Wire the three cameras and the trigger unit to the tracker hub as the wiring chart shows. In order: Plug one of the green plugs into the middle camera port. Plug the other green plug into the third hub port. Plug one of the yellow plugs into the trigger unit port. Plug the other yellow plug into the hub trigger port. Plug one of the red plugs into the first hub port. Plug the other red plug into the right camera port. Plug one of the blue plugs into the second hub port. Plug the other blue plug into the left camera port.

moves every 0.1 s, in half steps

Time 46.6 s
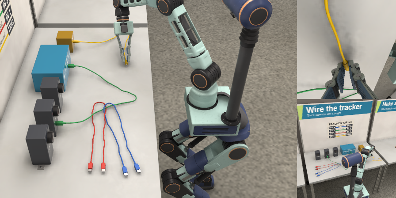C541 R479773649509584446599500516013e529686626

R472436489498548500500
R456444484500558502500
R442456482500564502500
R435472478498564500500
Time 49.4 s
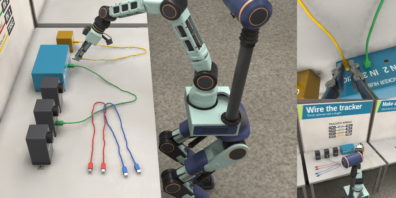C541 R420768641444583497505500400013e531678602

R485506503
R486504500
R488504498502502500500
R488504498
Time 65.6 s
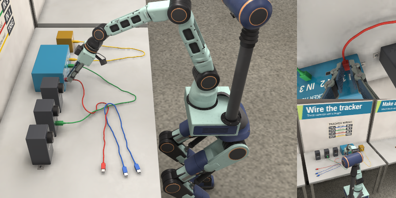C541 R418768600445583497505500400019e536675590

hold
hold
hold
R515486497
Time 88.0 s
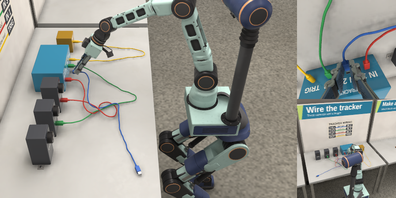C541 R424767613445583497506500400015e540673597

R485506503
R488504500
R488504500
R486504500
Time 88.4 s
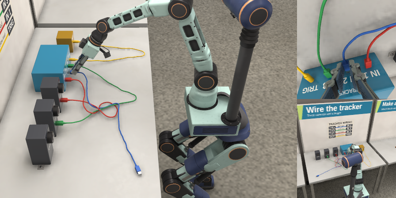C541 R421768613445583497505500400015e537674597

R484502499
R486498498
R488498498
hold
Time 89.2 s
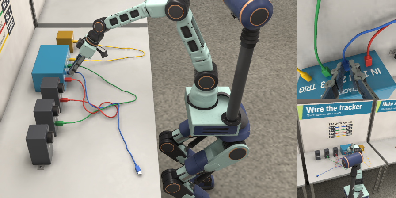C541 R418769613446584497506500400015e534676597

R470500499
hold
R478500498
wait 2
R490500498
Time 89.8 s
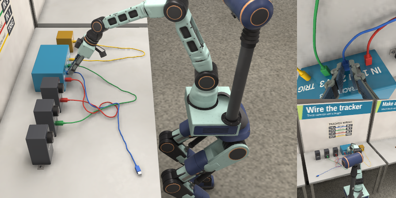C541 R417769613447585497506500400015e533677597

R502500500
R504500501
hold
hold
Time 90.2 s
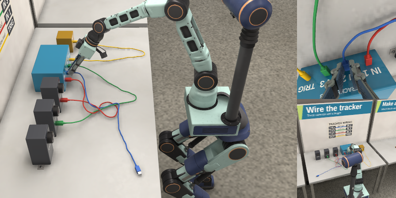C541 R417769613445583497505500400015e534676597

R500498500500500500521
hold
hold
hold
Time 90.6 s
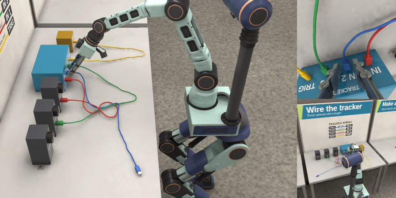C541 R417769613445583497505500400036e534676597

hold
R513488496
R531474487500498500500
R551464466500486500500
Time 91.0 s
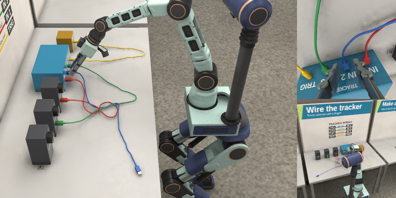C541 R420766612445583497506500400036e538674597

R562464446500472498500
R567470431500464498500
R567478419500462500500
R562486412498462500500
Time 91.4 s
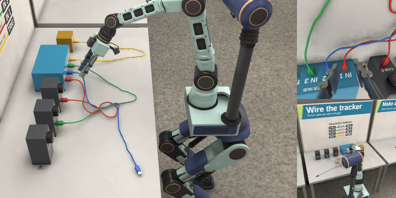C541 R434759598447583484529501404036e552669596

R559490409498462498500
R557494411500462498500
R557496407500460498500
R555498406498460498500
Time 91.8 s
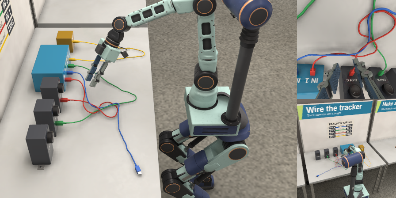C541 R445758580453583472552501415036e561668594

R553500408498462498500
R551500406500462498500
R552502404500462498500
R551504406498460500500
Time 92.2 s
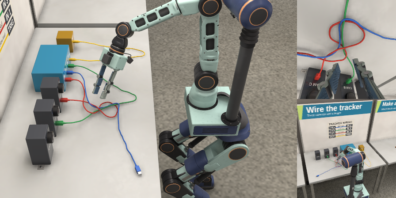C541 R458758557465584459577500436036e564667592

R551504407498462500500
R552504404500462498500
R549506405500462498500
R549506407498462500500
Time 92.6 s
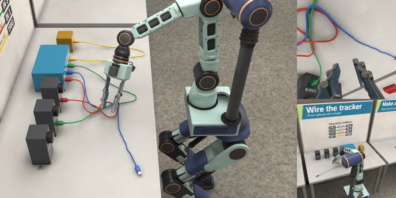C541 R469759536479584451592500461036e563668591

R549506405498462500500
R551506406500462500500
R551506406500462500500
R549506407498462500500
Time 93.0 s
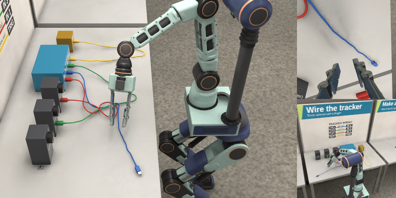C541 R480760516494584447599500489036e558668588

R549510407498462500500
R549512407500462500500
R549512409500464500500
R545512419498468500500
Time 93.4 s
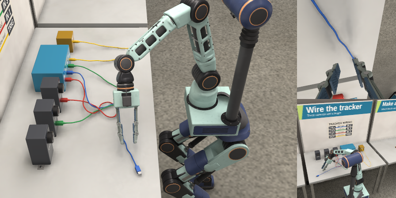C541 R491762495510585448598500517036e548671583

R537514431498472500500
R527512450498480500500
R516510468500488500500
R510506479
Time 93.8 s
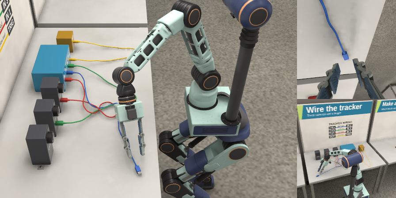C541 R497765484518584449595499532036e541674578

R506508487498498500500
R503506494
R500504498
R500502498
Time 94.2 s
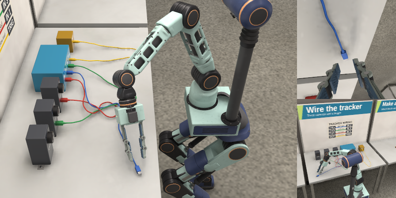C541 R498766482519584449594500534036e540675577

hold
hold
R501516496500498500500
R502532490
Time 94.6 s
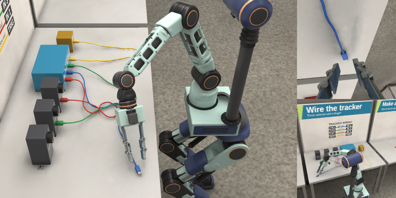C541 R498769481519584449594500535036e539675577

R502542490502498500500e485510481
R501540494502498500500
R501532496500498500500
R498520500
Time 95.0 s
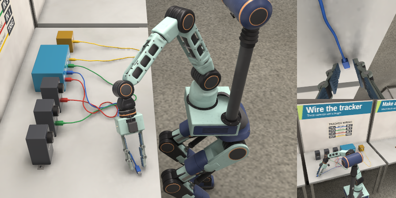C541 R498776480520584450593499536036e536677574

R500510500
R500506500
hold
hold
hold
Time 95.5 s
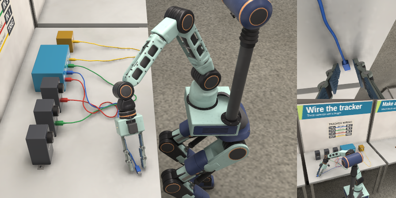C541 R498778480520584450593499536036e535678574

R500500500500500500464
hold
hold
hold
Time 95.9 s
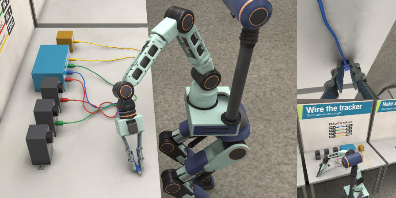C541 R498778480520584450593499536016e535678574

hold
hold
hold
hold
R498482500
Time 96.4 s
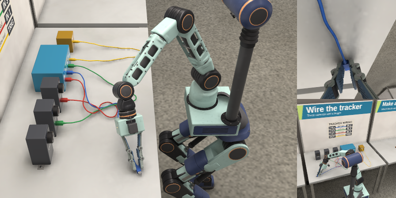C541 R498777480520584450593499536015e535678574

R494460501500506500500
R481444503500526500500
R467438502500546500500
R453444504500558500500
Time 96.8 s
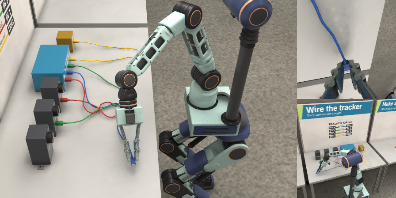C541 R494767480510584447598499518015e542674576

R440458506500560500500
R430470508500562502500
R426480507500564502500
R424490507500564502500
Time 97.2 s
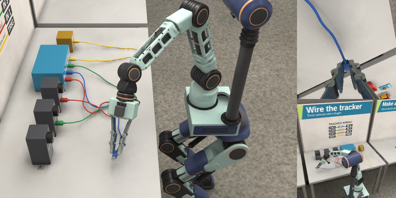C541 R478759482482584450594500466015e549672577

R423498509500562500500
R423502509500564500500
R423504509500564502500
R423508509500564502500
